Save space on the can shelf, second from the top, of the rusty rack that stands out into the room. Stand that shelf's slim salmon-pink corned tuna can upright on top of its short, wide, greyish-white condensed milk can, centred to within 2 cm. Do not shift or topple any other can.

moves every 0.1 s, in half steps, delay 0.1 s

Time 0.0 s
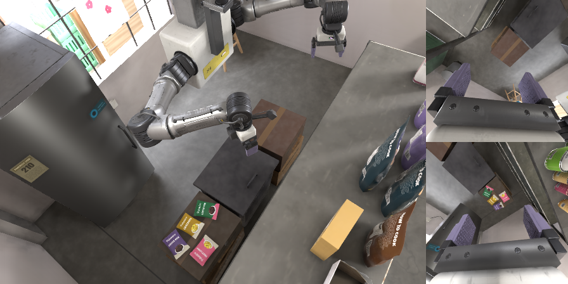C558 R504716373505600498542496409094e424694381 L593718470502600493401503513094e594702549

hold
R500504500 L500504500
R500514500e500514500 L500514500e500514500
R500530500e500530500 L500530500e500530500
R500544500e500542500 L500544500e500542500
R500552500e498548498 L500552500e502548502
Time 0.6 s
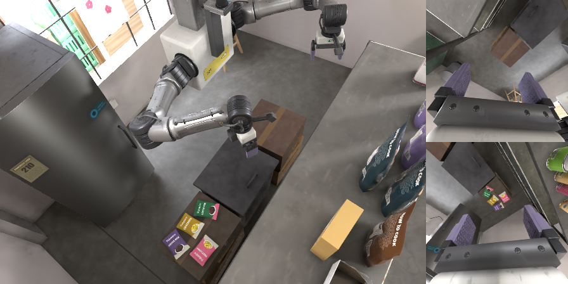C558 R504722373505600498542496409094e424699380 L593724470502600493401503513094e594708549

R500550500e498546498 L500550500e502546502
R500540500e500540500 L500540500e500540500
R500538500e500538502 L500538500e500538500
R500542500e500542500 L500542500e500542500
R500540500e500542500 L500540500e500542500
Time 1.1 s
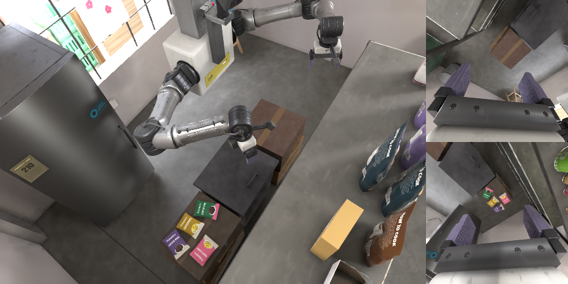C558 R504733373505600498542496409094e424710380 L593736470502600493401503513094e595719550

R500540500e500542500 L500540500e500542500
R500540500e500540500 L500540500e500542500
R500540500e500540500 L500540500e500540500
R500540500e500540500 L500540500e500540500
R500534500e500538502 L500536500e498538500
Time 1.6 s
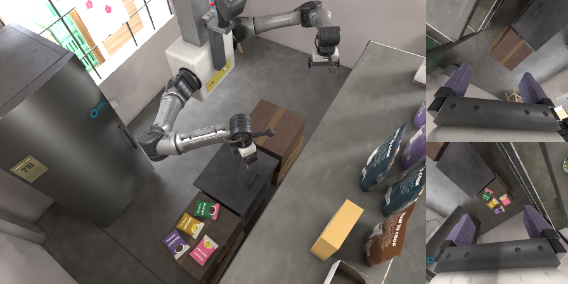C558 R504743373505600498542496409094e424719380 L593745470502600493401503513094e595728550

R500524500e502532502 L500524500e498530498
hold
hold
hold
hold
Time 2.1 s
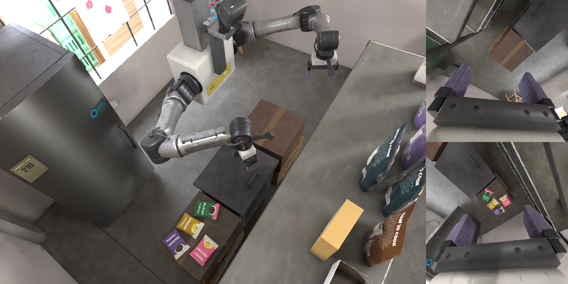C558 R504747373505600498542496409094e424725381 L593749470502600493401503513094e594733549

hold
B500499499
B500496492
B500491481
B500486468
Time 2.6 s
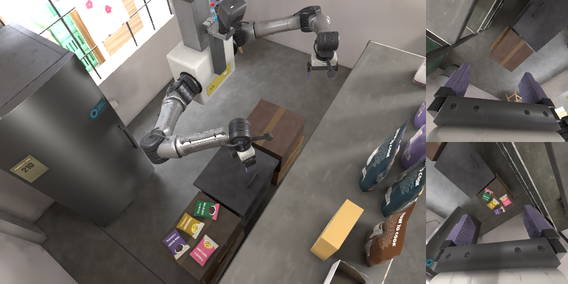C558 R500747372505600498540496408094e420725380 L591749466502600493401503515094e594733545

B501480456
B502474446
B503469437
B504466429
B506464424
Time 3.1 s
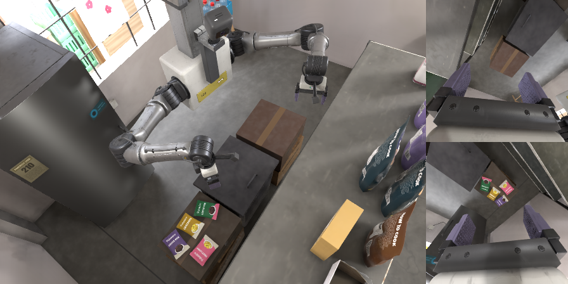C558 R466747357505600497523496403094e393725379 L573749434500600493405503532094e590733516

B509463421
B512463420
B514464420
B515466423
B515469428
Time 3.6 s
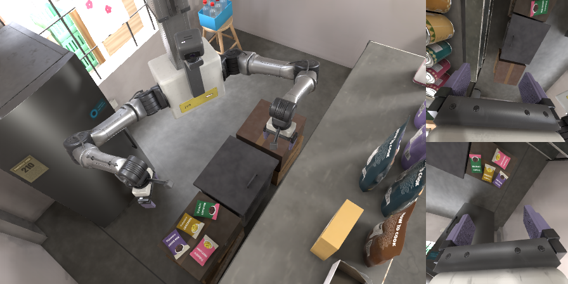C558 R404747342504600496492496400094e338725388 L530749383498600493420502560094e570733451

B515473435
B515478443
B513483453
B510487464
B506491476
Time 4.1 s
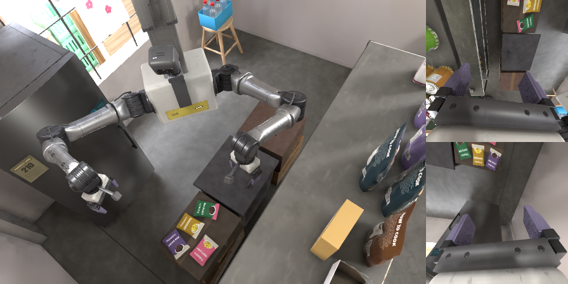C558 R368747341503600495473496404094e312725400 L499749357497600494433503574094e551733416

B503496489
hold
hold
hold
hold
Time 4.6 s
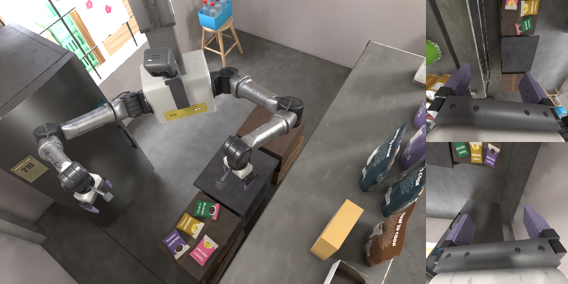C558 R365747342503600495471496404094e310725401 L496749355497600494434503575094e549733413

hold
hold
hold
hold
L510498500494490494478e506482510
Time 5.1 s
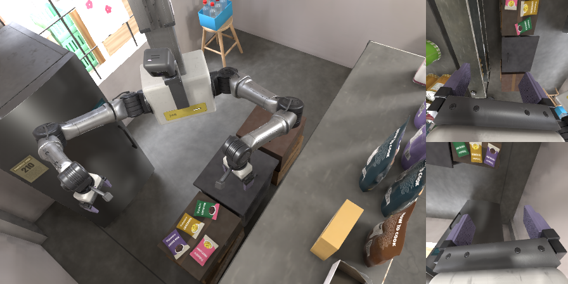C558 R365747342502600495471496404094e310725401 L496749355497600494434503575094e549733413

L522494501491480488500e511464522
L532492503487474483500e515454531
L534492503485472483500e513460529
L536490502483470483500e513470527
L534490501483472485500e513480523
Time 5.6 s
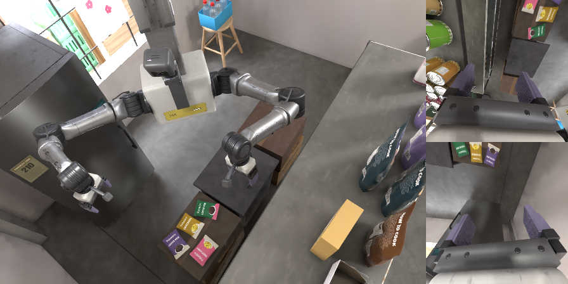C558 R365747342503600496471496404094e310725401 L503747356513598483421520558072e552724420

L536490503481472485500e513476525
L536490505481472485500e511468528
L536490505481472485500e509472526
L536488505479472487500
L534488505477474487500
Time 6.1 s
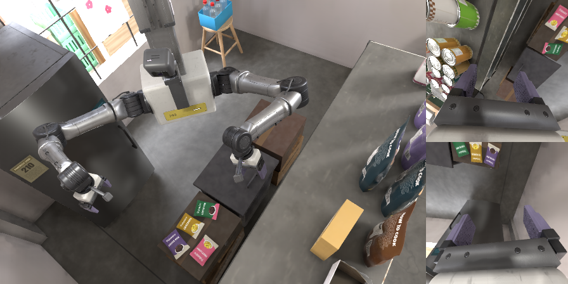C558 R365747342503600496471496404094e310725401 L512745357531591471413539531072e555718426

L534486505477474487500
L536486505476474489500
L536486507474476491500
L536486507472476491500
L536486507472476491500
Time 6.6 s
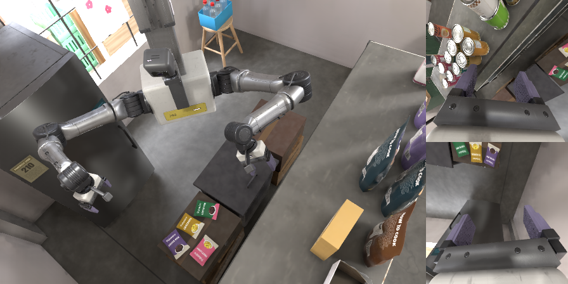C558 R365747342503600495471496404094e310725401 L522741358547579461414551500072e559717432

L536484507470478493500
L536484509470480495500
L536484509470482495500
L536486511468482495500
L534486511468482497500
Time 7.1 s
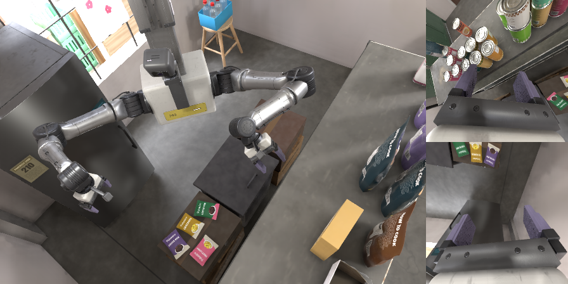C558 R365747342503600495471496404094e310725401 L531737361559564451420552470072e564718438

L534484511466484497500e519504529
L534482511466486499500
L534482511466488499500
L533484513466488501500
L531484513464490502500
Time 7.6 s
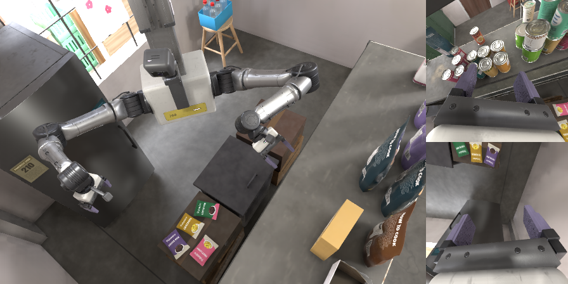C558 R365747342503600495471496404094e310725401 L539733364566548442425541448072e568720444

L529484513464492502500
L529484513464494502500
L529484515464496504500
L527486515464498506500
L525486515466498507500
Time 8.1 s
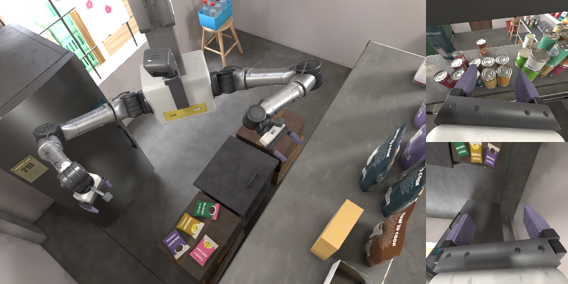C558 R365747342503600495471496404094e310725401 L547729368568528433427516433072e575727454

L521488513470500507500e515516531
L518490509476500505500
L514492507484500503500
L506498504492500502500
hold
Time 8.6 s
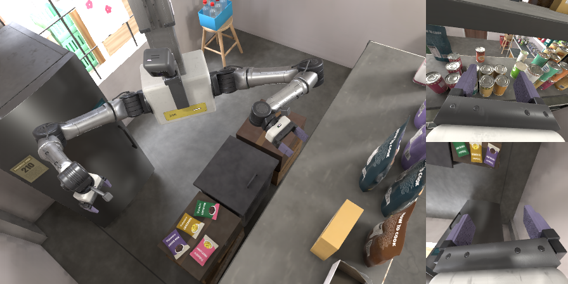C558 R365747342503600495471496404094e310725401 L551726370568518428427500431072e578730459

L500500500
hold
L502502500
L506512500504500506500
L510526500507500512500
L518542503513498517500
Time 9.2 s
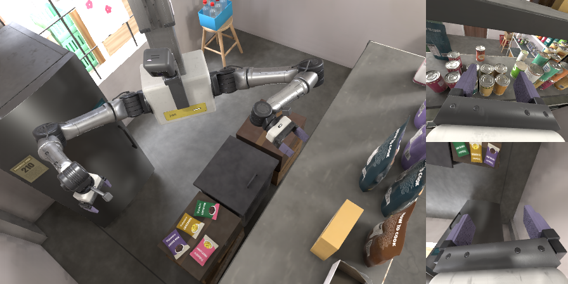C558 R365747342502600495471496404094e310725401 L553729370567522429427499431072e579732460

L526556505515496521500
L538570506513494521500
L548578504509494518500
L558574502501492512500e513532533
L562562499496492508500
